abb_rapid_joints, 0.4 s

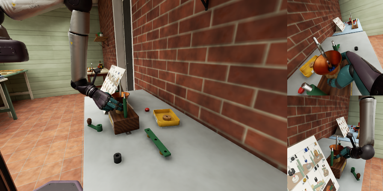R joints 42 85 15 109 29 -81 57, 436 -282 105, 74 -30 -60, -37 -93 1, 53, tips 16 10 124, 24 79 126, 6 78 125, -10 43 56, -22 42 51. Torso joints 917. Base. Camera 98 -793 348, 67 68 -31, 71 -71 -2
MoveAbsJ [42.2,84.8,15.4,109.1,28.5,-80.9,57.4], vmax, fine, tool0;
g_MoveTo 53.0;
Set_thumb [16.0,10.3,124.3];
Set_index [23.8,78.8,125.5];
Set_middle [6.5,77.9,125.4];
Set_ring [-9.8,42.8,56.1];
Set_little [-21.7,41.7,50.8];
Set_torso [917.1];
Set_base [0.0,0.0,0.0];

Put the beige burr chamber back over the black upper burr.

MoveAbsJ [42.3,84.5,15.5,109.4,28.6,-80.8,57.3], vmax, fine, tool0;
g_MoveTo 70.1;
Set_thumb [15.8,-0.3,124.3];
Set_index [23.9,91.2,125.6];
Set_middle [6.5,91.2,125.1];
Set_ring [-9.8,41.7,58.1];
Set_little [-21.0,40.9,51.4];
Set_base [0.0,-0.1,0.0];
